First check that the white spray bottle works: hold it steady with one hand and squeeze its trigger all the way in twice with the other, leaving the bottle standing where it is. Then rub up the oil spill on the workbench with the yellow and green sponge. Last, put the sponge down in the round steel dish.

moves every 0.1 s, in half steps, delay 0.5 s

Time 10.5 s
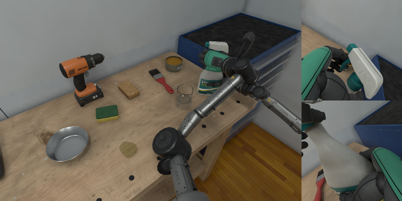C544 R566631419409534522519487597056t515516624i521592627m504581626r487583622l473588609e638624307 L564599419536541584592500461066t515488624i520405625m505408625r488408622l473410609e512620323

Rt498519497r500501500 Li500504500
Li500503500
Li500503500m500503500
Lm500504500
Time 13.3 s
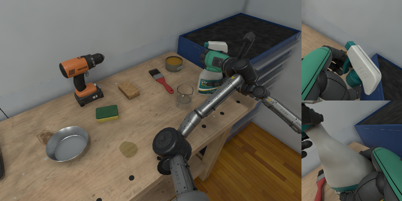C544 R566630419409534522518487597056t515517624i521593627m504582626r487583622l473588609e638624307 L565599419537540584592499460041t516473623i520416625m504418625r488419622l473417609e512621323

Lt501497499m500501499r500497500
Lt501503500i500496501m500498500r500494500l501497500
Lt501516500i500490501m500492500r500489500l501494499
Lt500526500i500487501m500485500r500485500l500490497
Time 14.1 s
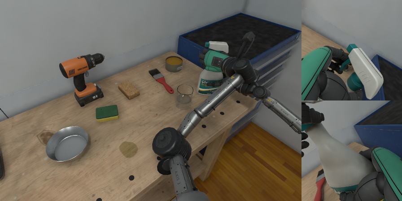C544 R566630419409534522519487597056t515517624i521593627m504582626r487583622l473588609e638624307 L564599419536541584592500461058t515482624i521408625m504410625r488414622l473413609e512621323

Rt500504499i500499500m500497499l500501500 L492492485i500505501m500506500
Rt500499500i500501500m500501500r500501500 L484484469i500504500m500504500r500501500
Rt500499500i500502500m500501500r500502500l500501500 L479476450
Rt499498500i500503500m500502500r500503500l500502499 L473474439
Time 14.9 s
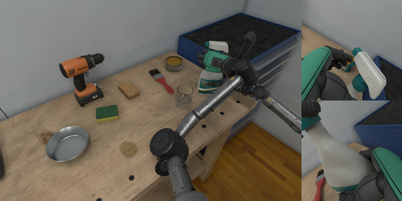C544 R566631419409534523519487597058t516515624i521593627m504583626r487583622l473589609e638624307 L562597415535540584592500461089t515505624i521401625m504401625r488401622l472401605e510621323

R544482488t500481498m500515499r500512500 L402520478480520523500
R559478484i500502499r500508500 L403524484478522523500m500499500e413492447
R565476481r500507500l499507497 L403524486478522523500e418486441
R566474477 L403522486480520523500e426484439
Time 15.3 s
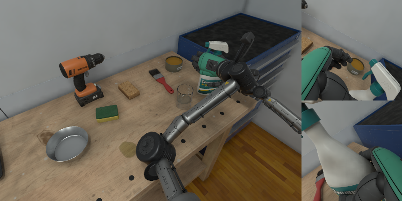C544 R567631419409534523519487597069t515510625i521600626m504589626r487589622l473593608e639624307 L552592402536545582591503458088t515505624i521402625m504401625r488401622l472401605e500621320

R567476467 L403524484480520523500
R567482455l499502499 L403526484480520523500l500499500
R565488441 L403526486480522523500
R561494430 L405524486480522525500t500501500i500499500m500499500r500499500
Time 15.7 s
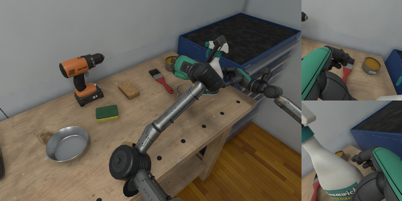C544 R577627417409534523520487597096t515489623i521602625m504606625r487604622l473599605e649625306 L532597397540562568582510444090t515506624i521401625m504401625r488400622l472401605e481622310

R550498433 L403524486480520525500
R539500441 L403524486480520523500l500498499
R529498456 L405526486478520523500
R519498470 L405526486480520523500
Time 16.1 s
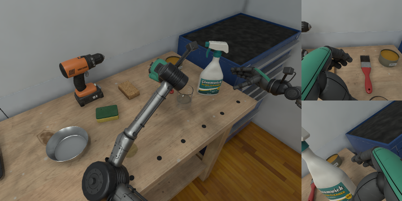C544 R591622409409534523520487597096t515488623i521602625m504606625r487607622l472605602e664625300 L511603393537577552570514430090t515506624i521401625m504401625r488400622l472401605e467618297

R508498485 L405528486480520523500
L405528486480522525500t500501500i500499500m500499500r500499500
R500500500 L407526486480522525500
L409526487480520523500
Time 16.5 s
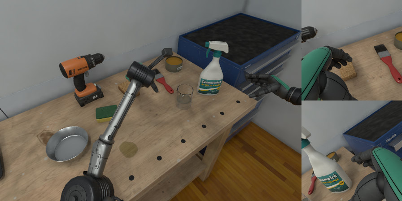C544 R602622395409534523520487597096t515488623i521602625m504606625r487607622l472605602e680627289 L490609389529590534555513418092t515507624i521400625m504400625r488399622l472401605e459613286

L417524488483518522500
L429520490485516520500
L447514490490512515500
L467510493494508511500
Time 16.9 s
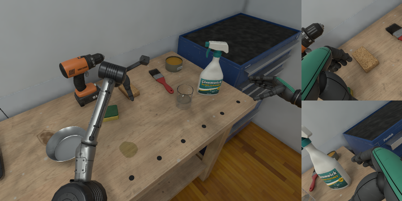C544 R603622393409534523519487597096t515488623i521602625m504606625r487607622l472605602e683627286 L469615385516597516539508408093t515507624i521399625m504399625r488399622l472400605e456610281

L484504496
L494500499498500502500
hold
R500500500 L502500500
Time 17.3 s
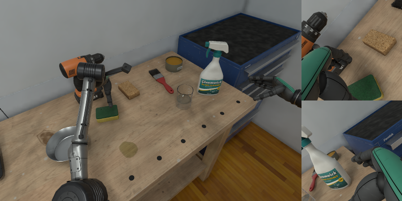C544 R603622393409534523519487597096t515488623i521602625m504606625r487607622l472605602e683627286 L452620382504600502525501403094t515508624i521399625m504399625r488399622l472400605e457610282

hold
hold
hold
L500498500
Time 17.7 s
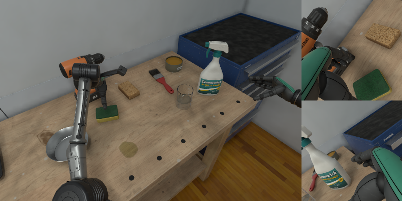C544 R603622393409534523519487597096t515488623i521602625m504606625r487607622l472605602e683627286 L448621381500600500523500403094t515508624i521399625m504399625r488399622l472400605e457610282

hold
hold
hold
hold
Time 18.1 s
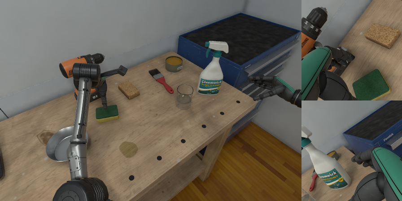C544 R603622393409534523519487597096t515488623i521602625m504606625r487607622l472605602e683627286 L448621381500600500523500403094t515508624i521399625m504399625r488399622l472400605e457610282

hold
hold
hold
L500498498
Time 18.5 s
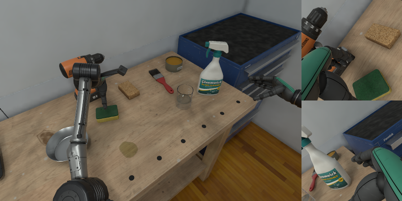C544 R603622393409534523519487597096t515488623i521602625m504606625r487607622l472605602e683627286 L448621381500600500523500403094t515508624i521399625m504399625r488399622l472400605e457610282

L502508498
L502524498
L502544498
L500560498
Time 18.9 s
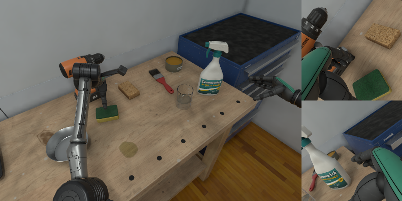C544 R603622393409534523519487597096t515488623i521602625m504606625r487607622l472605602e683627286 L448621381500600500523500403094t515508624i521399625m504399625r488399622l472400605e457610282

L502566498t500499500i500501500m500501500r500501500
L500562498
L500554498t500497500i500502500l500501500
L500544500t500493501i500504501m500502500r500501500
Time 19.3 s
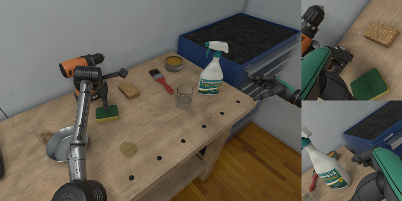C544 R604622393409534523519487597096t515488623i521602625m504606625r487607622l472605602e683627286 L449625381500600500523500403094t515508624i521399625m504399625r488399622l472400605e456610281

L500530500t500499500i500501500m500501500
hold
L500502498
Lt500502500
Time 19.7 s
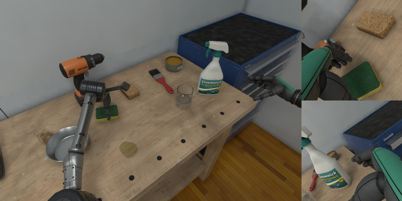C544 R603622393409534523519487597096t515488623i521602625m504606625r487607622l472605602e683627286 L449638381500600500523500403092t515507624i521400625m504400625r488399622l472400605e454609275

Lt500495500i500506500m500506500r500504500l499506502
Lt500489500i500511500m500511500r500510500l499511503
Lt500489500i500512500m500512500r500511500l500513502
Lt500490500i500512500m500512500r500511500l500508500
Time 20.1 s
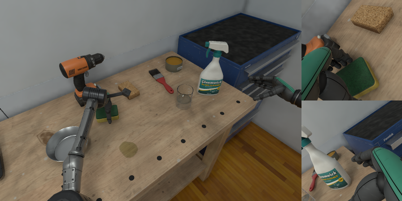C544 R603622393409534523519487597096t515488623i521602625m504606625r487607622l472605602e683627286 L449644381500600500523500403088t515504625i521401625m504401625r488400622l473404607e454608274

Lt500490500i500512500m500512500r500511500
Lt500490500i500505500m500505500r500511500l499500499
Li500505500m500505500r500505500l499500500
Lt500499500i500502500m500501500r500507500l500503500
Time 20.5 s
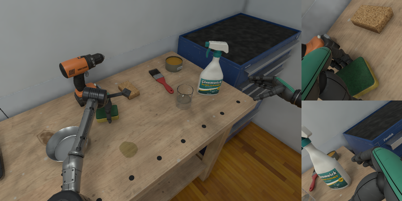C544 R603622393409534523519487597096t515488623i521603625m504606625r487607622l472605602e683627286 L449644381500600500523500403074t515498625i521409625m504408625r488407622l473415610e454608273

Lt500495500i500505500m500503500l500504500
Lt500492499i500506499m500504499r500507499l500504500
hold
Lt500490499i500506499m500504499r500505500l500502500
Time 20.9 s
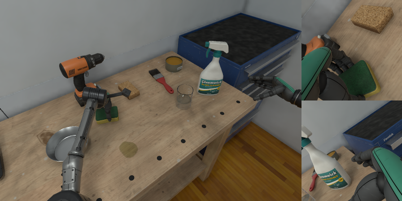C544 R603622393409534523519487597096t515488623i521603625m504606625r487607622l472605602e683627286 L449644381500600500523500403055t515489625i521419625m504419625r488419622l473420609e454608273

Lt500491499i500506500m500504500r500505500l500503500
Lt500491499
Lt500491499i500506500m500504500r500505500l500503500
Lt500493500l500503500
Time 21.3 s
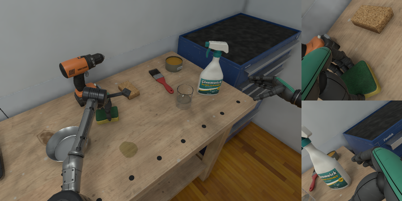C544 R603622393409534523519487597096t515488623i521603625m504606625r487607622l472605602e683627286 L449644381500600500523500403051t515488625i520423625m504422625r488424622l472424609e454608273

Lt499495500i500504500r500505500
Lt499496500l500502500
Lr500504499l500502500
Lt499496499r500504499
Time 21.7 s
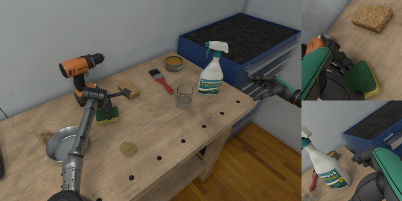C544 R603622393409534523519487597096t515488623i521603625m504606625r487607622l472605602e683627286 L449644381500600500523500403045t516485624i520425625m504424625r487427622l472427609e454608273

Li501502499m500502500
L500502500t499496499
Lt499496500
Li500502500
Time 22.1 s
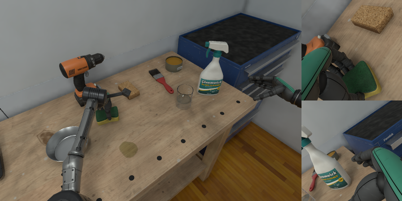C544 R603622393409534523519487597096t515488623i521603625m504606625r487607622l472605602e683627286 L449644381500600500523500403045t516486625i520426626m504426625r487429622l472429610e454608273

hold
hold
hold
hold
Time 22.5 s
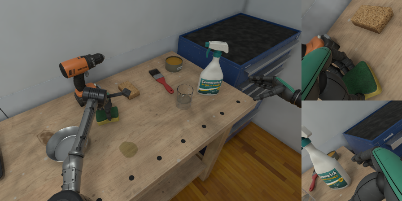C544 R603622393409534523519487597096t515488623i521603625m504606625r487607622l472605602e683627286 L449644381500600500523500403046t516488624i521426625m504426625r487430622l472431610e454608273

hold
L500482500
L503464496
L513448482
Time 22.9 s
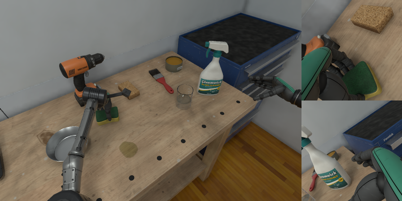C544 R603622393409534523519487597096t515488623i521603625m504606625r487607622l472605602e683627286 L449644381500600500523500403047t515489624i521426626m504426625r487430622l472431610e454608273

L526442463
L543458442e487440437
L558486424
L563502414
